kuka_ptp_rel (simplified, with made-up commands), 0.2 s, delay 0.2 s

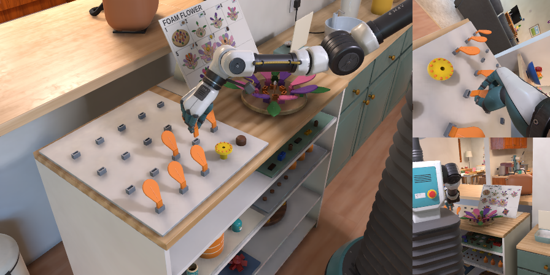R joints 49 13 47 23 -58 -48, 679 -347 70, 14 -24 -96, 86 51 0, 3, tips 15 33 123, 16 59 125, 6 45 63, -10 43 56, -22 42 51. Torso joints 397. Base. Camera 982 618 774, -27 -76 -59, -94 34 -2

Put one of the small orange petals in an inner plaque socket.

PTP_REL {A1 -0.74, A2 1.56, A3 4.73, A4 2.00, A5 -5.21, A6 0.21}
GRIP(0.0)
